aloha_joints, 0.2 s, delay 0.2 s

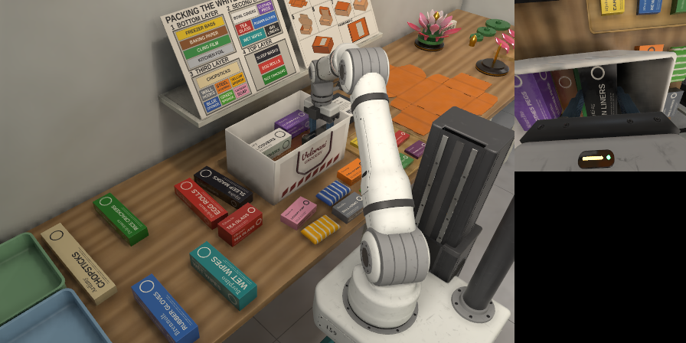R joints 127 49 75 -4 61 56, -337 -498 105, 1 10 -99, 3 99 10, 59. Torso joints 481. Base. Camera 657 221 986, -53 -54 -65, -72 70 0
[2.224, 0.861, 1.303, -0.064, 1.063, 0.978, 0.53, 0.481, 0.000, 0.000, 0.000]

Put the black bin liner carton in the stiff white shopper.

[2.225, 0.868, 1.308, -0.065, 1.052, 0.979, 0.46, 0.481, 0.000, 0.000, 0.000]
